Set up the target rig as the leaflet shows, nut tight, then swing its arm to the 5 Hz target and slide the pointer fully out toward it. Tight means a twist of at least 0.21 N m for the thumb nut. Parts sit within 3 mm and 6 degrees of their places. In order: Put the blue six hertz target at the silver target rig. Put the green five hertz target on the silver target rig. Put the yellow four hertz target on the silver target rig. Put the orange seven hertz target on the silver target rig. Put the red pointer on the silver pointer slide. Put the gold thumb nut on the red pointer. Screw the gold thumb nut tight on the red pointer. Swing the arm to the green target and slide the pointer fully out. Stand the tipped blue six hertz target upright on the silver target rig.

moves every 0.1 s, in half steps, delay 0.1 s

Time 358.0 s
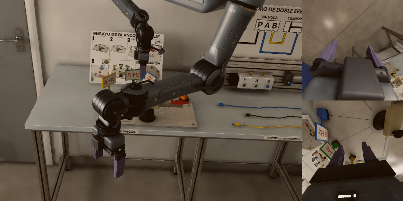C531 R497686619499600501504501400055e441571649 L481669433504600498432504573094e554616486

R400502551500508500500
R393500530500516500500
R391500499500524500500
R392500470500532500500
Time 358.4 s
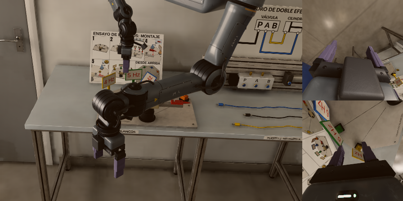C531 R478686630499600501499501400055e438553654 L481669433504600498432504573094e554616486

R401508446500538500500
R413522439500542500500
R427548440500542500500
R436568451500540500500
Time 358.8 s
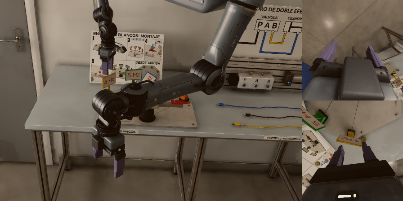C531 R453688621500600501470501405055e436551653 L481669433504600498432504573094e554616486

R457568466500530500500
R503506501500500500500
R498502496
hold
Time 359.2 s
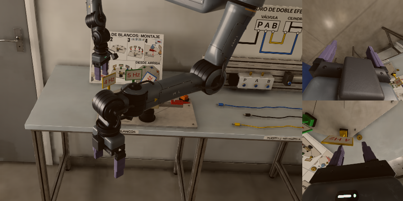C531 R448693617500600501459502409055e434555649 L481669433504600498432504573094e554616486

hold
hold
R492494497498486501500
R481488491498468501500
